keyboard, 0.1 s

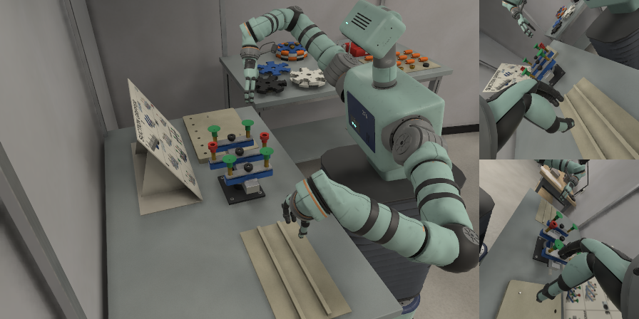R 25 541 1124, -1 100 -1, -17 -1 -99, 75, tips 12 -5 105, 18 83 105, 3 83 105. L 110 611 585, -1 100 0, 31 0 -95, 36, tips 13 -15 104, 18 -64 105, 3 -63 105. Base. Camera 750, -2 58 81, 100 3 0

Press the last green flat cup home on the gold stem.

R> d3 w16 e2
